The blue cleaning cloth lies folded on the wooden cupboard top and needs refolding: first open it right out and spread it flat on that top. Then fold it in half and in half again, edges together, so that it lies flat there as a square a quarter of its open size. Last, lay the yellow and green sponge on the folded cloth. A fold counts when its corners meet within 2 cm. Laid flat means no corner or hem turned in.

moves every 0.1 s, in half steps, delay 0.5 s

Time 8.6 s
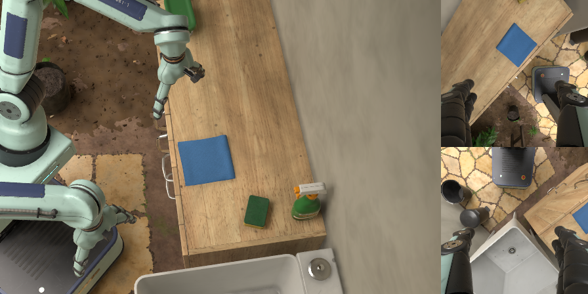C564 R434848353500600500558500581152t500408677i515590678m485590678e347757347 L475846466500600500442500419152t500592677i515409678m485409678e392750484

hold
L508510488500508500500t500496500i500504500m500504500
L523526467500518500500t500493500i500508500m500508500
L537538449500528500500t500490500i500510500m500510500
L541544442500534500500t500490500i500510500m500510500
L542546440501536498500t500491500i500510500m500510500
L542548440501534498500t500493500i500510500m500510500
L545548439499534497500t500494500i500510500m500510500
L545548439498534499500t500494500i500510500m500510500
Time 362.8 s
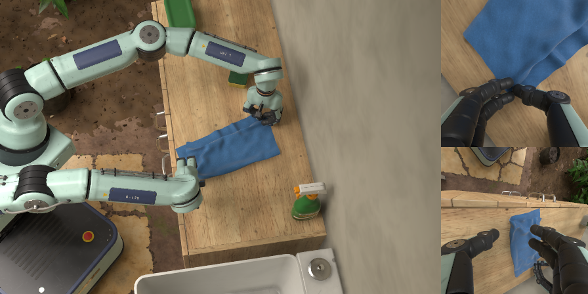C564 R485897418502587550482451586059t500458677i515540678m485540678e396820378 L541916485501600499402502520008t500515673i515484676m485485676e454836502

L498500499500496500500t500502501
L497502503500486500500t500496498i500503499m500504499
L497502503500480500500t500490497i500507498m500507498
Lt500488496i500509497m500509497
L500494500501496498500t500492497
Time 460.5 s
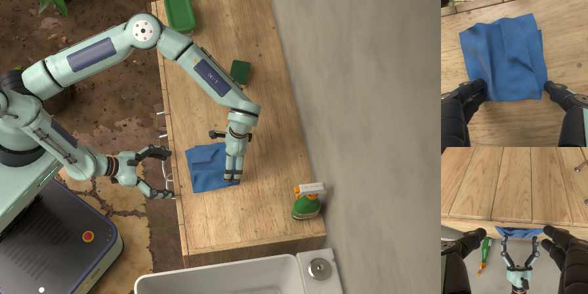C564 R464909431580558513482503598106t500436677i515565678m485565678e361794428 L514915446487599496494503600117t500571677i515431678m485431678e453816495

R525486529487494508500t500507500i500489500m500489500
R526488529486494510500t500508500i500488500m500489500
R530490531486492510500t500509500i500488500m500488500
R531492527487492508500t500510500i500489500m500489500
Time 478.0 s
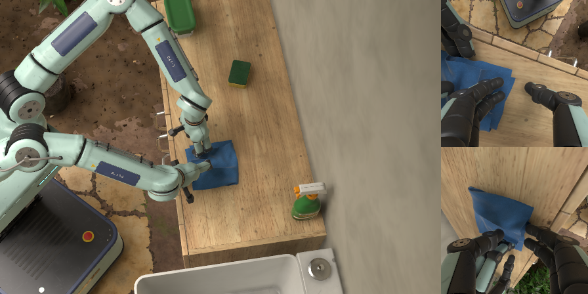C564 R486912433526582550412541478039t500468677i515530678m485531678e388817404 L485914461496600506447493584039t500532677i515470678m485469678e436798512

hold
R500504494 Li500498501
R501504490i500503501
R502502488
R502502488
R500502487i500504502
R500502487
R502504488i500505501
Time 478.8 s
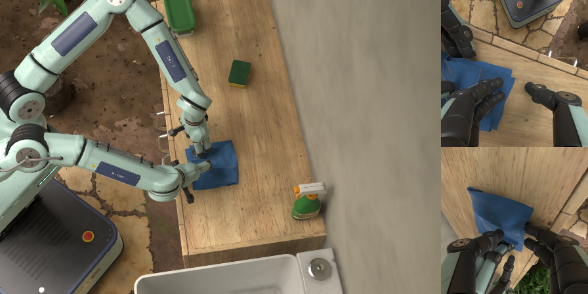C564 R486912432526582550412541478039t500468677i515529678m485531678e388817404 L485915461497600506447493584039t500532677i515470678m485469678e436798512

R502504488i500505501
hold
Ri500506501
Li500498501m500498501
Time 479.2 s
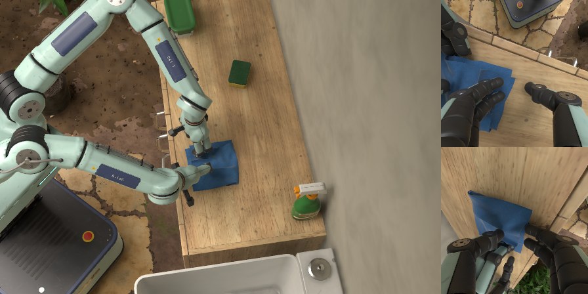C564 R486912430526582550412541479039t500468677i515529678m485531678e388816403 L485915461497600506447493584039t500532677i515470678m485469678e436798512

Ri500506501
R499504497i500506501
Ri500506501
R500504494
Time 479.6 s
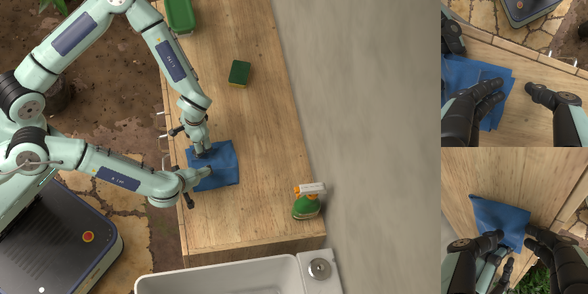C564 R487912428526582550412542479039t500468677i515529678m485531678e389816402 L485915461497600506447493584039t500532677i515470678m485469678e436798512

R499504491i500507502
R499504489
R500504487
R500504487
R498506487i500506501
R498506487
R500506487
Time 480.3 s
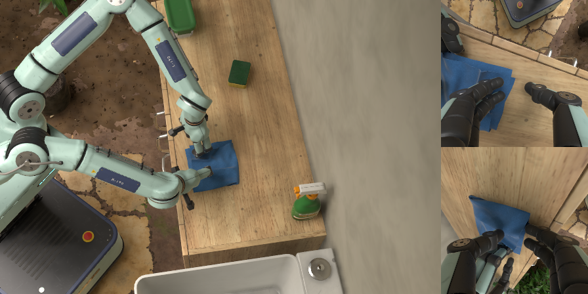C564 R487911427527582550412542479040t500468677i515530678m485531678e389816401 L485915461497600506447493584039t500532677i515470678m485469678e436798512

hold
hold
Ri500505501
hold
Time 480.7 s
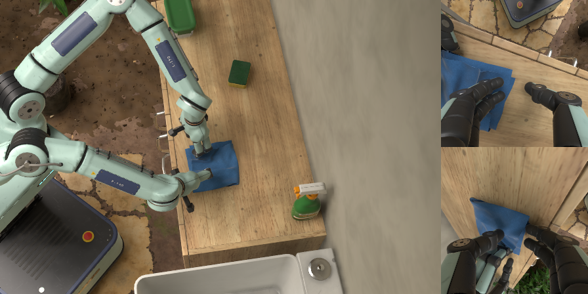C564 R487911425527582550412542479040t500468677i515531678m485531678e389815400 L485915461497600506447493584039t500532677i515469678m485469678e436798512

hold
L500494500501498503500
L500484500
L502482492m500499500
Ri500504501 L502484486502500501500i500501500m500501500
L504492482i500501499m500501499
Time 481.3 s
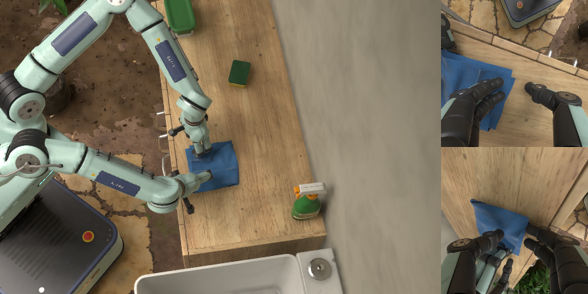C564 R487911424527582550412542479040t500468677i515531678m485531678e389815400 L485915461497600506447493584039t500532677i515470678m485469678e436798512

L504498482502500501500
L502500486
L502500494
hold
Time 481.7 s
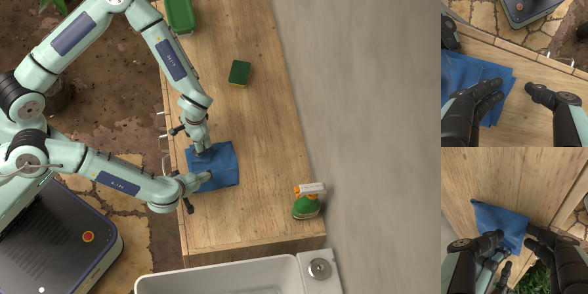C564 R487911424526582550412542479040t500468677i515531678m485531678e389815400 L485911459495600507446492584041t500532677i515468679m485468679e436797510

hold
L488498505506500489500e489488503
L474498509512502481500
L465498510516502476500
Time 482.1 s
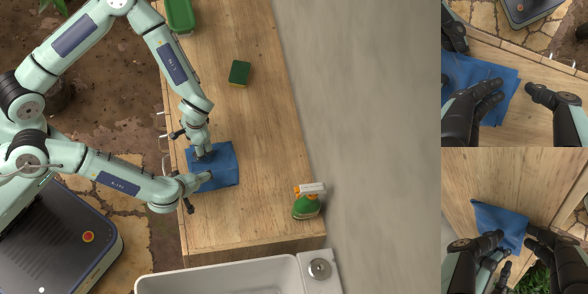C564 R487911424526582550412541479040t500468677i515531678m485531678e389815400 L486911457495600507446491584040t500532677i515469678m485469678e437797508

L470500509514502475500
Ri500504502 L479506508510502480500
L486512506507500490500
R499506497 L493510502503500497500
Ri500504501
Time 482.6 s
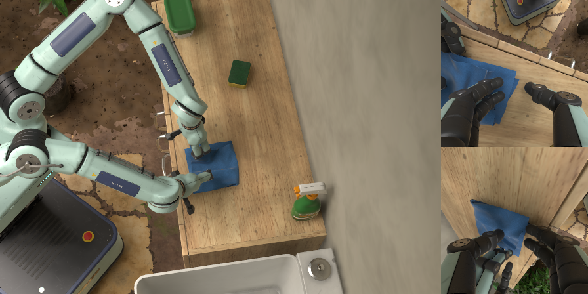C564 R487911424526582550412541479040t500468677i515531678m485531678e389816400 L482911458504599513446491584040t500532677i515469678m485469678e434792508

L500500500
hold
hold
L502504501501500498500
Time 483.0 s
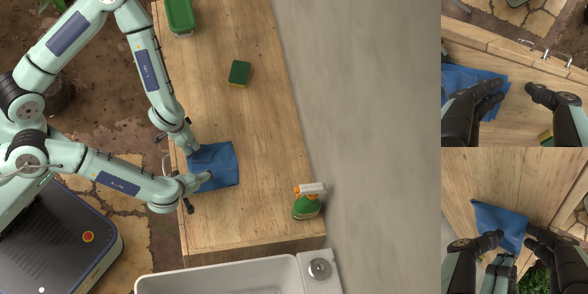C564 R487911424526582550412541479040t500468677i515531678m485531678e389815400 L479912460516597520445492583040t500532677i515469678m485469678e434789506

L502508501
L500508500
L500506500
hold
hold
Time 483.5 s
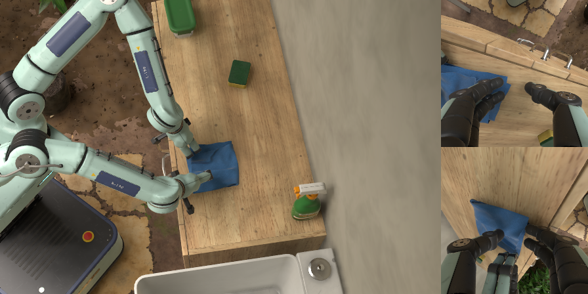C564 R487911424526582550412541479040t500468677i515530678m485531678e389816400 L479913460517597520446492584040t500532677i515469678m485469678e434789506

Ri500505501 L503502503
L505502504i500500501
L507502504
L507502504
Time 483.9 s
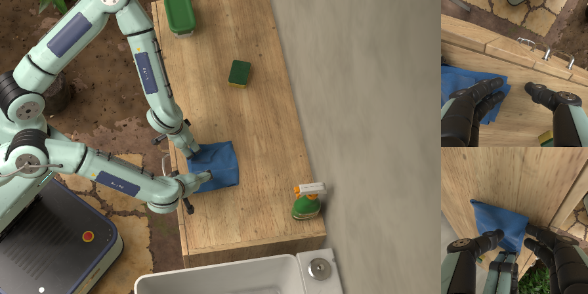C564 R487911424526582550412541479040t500468677i515530678m485531678e389816400 L479914460517597520446493584040t500532677i515470678m485469678e434790506

hold
hold
Li500498501
hold
hold
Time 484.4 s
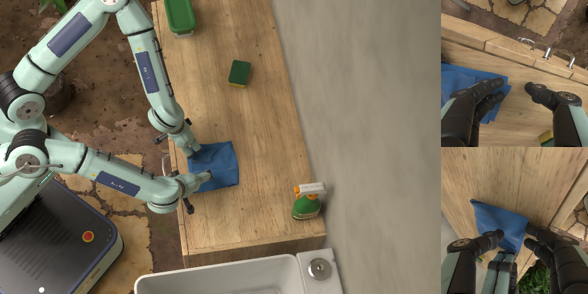C564 R487911424526582550412542479040t500468677i515530678m485531678e389816400 L480914461517597520446493584039t500532677i515471678m485469678e434790506

L500482500t500503500i500495501m500498500
L502464501t500502500m500499500e484476499
Ri500505501 L506462500500490500500t500505500i500494500m500496500e485480500
L513476500496478499500t500501500i500499499m500499500
L516488501496470499500t500504500i500498499m500496500
L516496503494466498500t500501500i500500499m500498500
L516500503494464498500t500505500i500496500m500495500
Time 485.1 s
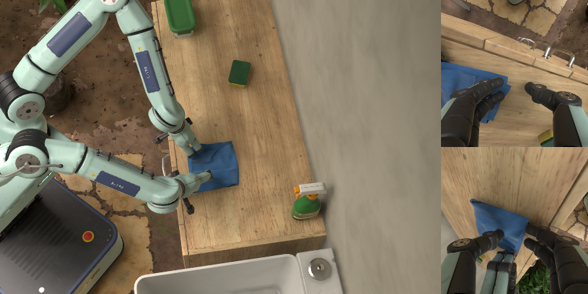C564 R487911424526582550412541479040t500468677i515530678m485531678e389815400 L480911461517597520446493584042t500533677i515468679m485468678e432787506

L518502504494464498500t500501500i500499500m500498500
L518502502494466498500t500504500i500496500m500496500e511518506
L516502501494466498500t500501500i500498500m500499500e508518507
Ri500505501 L518502504495466496500t500505500i500495500m500496500e507514504
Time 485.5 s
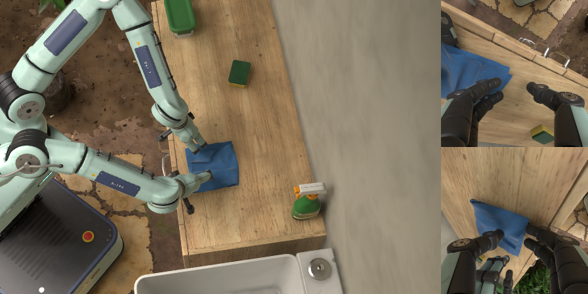C564 R487911424526582550412541479040t500468677i515530678m485531678e389816400 L483907461514597520433495574049t500537677i515465678m485465678e432787506

L518502504495464496500t500502500i500498500m500499500e508512502
L516502503494464498500t500504500i500496500m500496500e508514502
L516500503494466498500t500501500i500499500m500498500e507514504
L518500502494466498500t500504500i500496500m500495500
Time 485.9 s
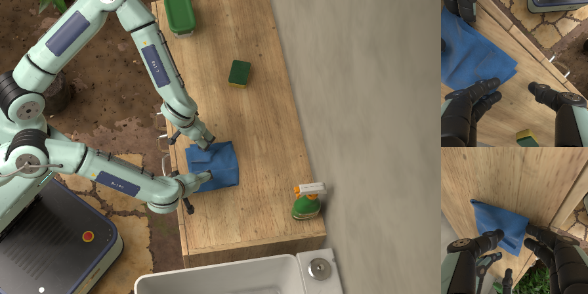C564 R487911424526582550412542479040t500468677i515531678m485531678e389815400 L486907462510598519416499554055t500540677i515462678m485462678e434790507

L518502504494464498500t500501500i500498500m500498500
L518502504494464498500t500504500i500495500m500496500
L518500504495466496500t500502500i500498500m500499500
L516502503495466496500t500505500i500496500m500495500
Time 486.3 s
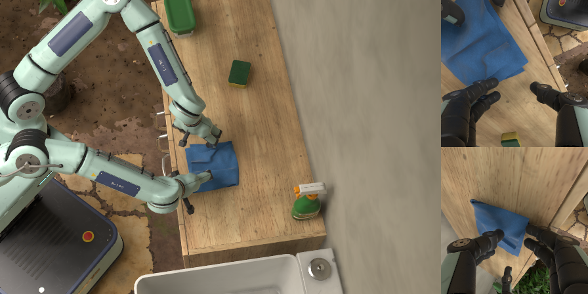C564 R487911424526582550412542479040t500468677i515531678m485531678e389816400 L489908462507598517405502530062t500543677i515458678m485459678e435793508

L516504503494466498500t500502500i500499500m500498500e506518506
L516506503494466498500t500504500i500496500m500495500e506520508
L514512502494470498500t500505500i500495500m500495500e506518506
L508522502499482497500e509520505
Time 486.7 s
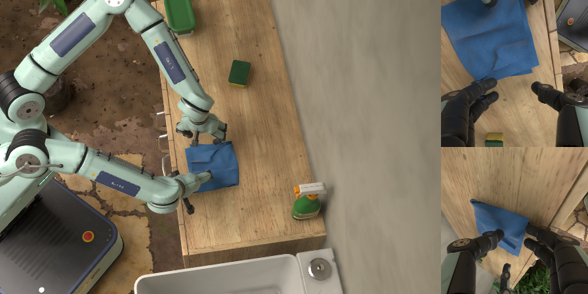C564 R487911424526582550412542479040t500468677i515531678m485531678e389815400 L493908463505599515400504504068t500546677i515455678m485455678e437795508

L504530501e511524504
L503522499500500500500e508516500
Ri500505502 Le503504499
hold
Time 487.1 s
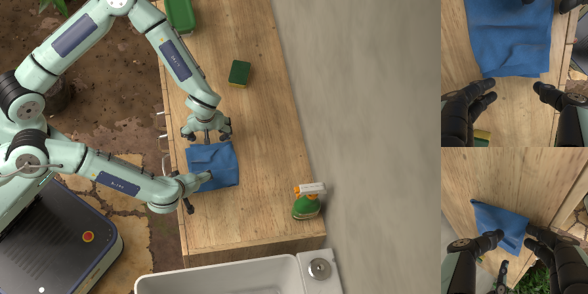C564 R487911424526582550412542479040t500468677i515531678m485531678e389815400 L497909463503599512402505479076t500550677i515452678m485451678e438799509

hold
hold
L499506502500498500500i500499500m500499500
L499510502498498499500
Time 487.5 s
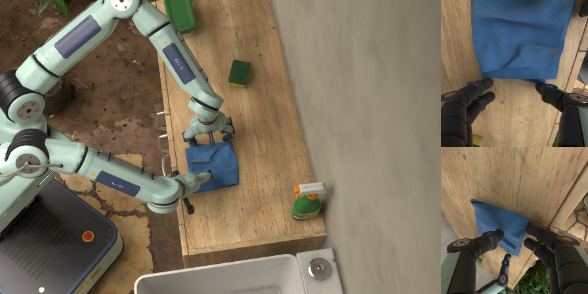C564 R487911424526582550412541479040t500468677i515531678m485531678e389815400 L498913464502599512404505474082t500553677i515449678m485448678e439802510

L499512502498498499500
L500510500
L500506500
L500508500
Lt500501500
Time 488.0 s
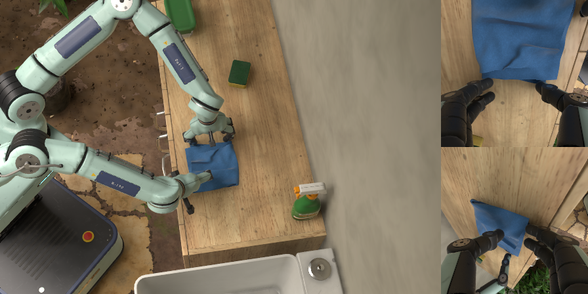C564 R487911424526582550412541479040t500468677i515531678m485531678e389815400 L497914464502599511404505474082t500553677i515448678m485448678e439802510

hold
hold
Ri500505501 L500506500499500502500
L500506500499500504500
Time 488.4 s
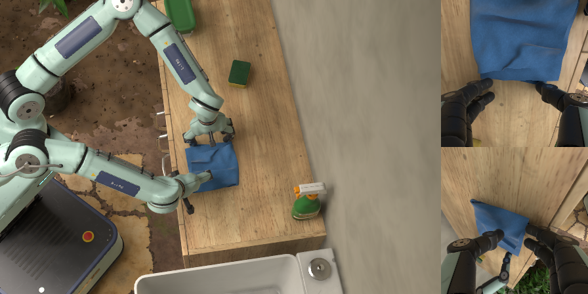C564 R487911424527582550412542479040t500468677i515530678m485531678e389815400 L497915464502599511404505473083t500553677i515448678m485448678e440803510

L500504500499500504500
Lt500502500
Ri500506501 Lt500501500i500500501
hold
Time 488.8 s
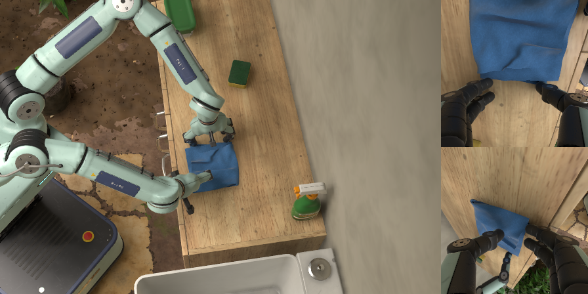C564 R487911424527582550412542479040t500468677i515530678m485531678e389816400 L497915464501599510404504473083t500553676i515448678m485448678e440804510

Lt500499500
hold
hold
L499504502496500501500
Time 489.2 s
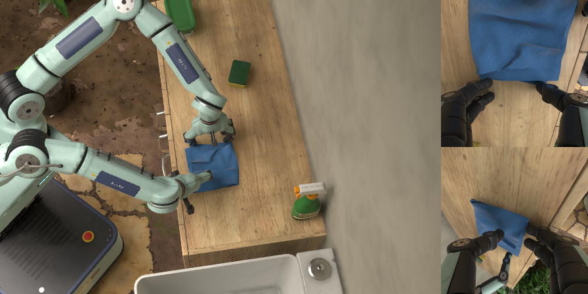C564 R487911424526582550412542479040t500468677i515530678m485531678e389815400 L497916464499600509404502473084t500554676i515448677m485448678e440804510

L499506502490500499500
L499506502488500498500
L499506502489500496500i500499500
L499506502492500498500
